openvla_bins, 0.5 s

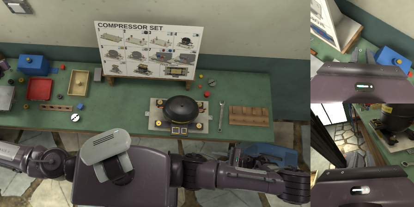R 272 248 1265, -88 -9 46, 26 -92 31, 24. L -757 -193 1332, -29 -33 90, 90 -40 14, 21. Base. Camera 1339, 0 -32 -95

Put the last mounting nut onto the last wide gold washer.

128 128 128 128 128 128 56 119 123 166 126 126 122 49 128 128 128
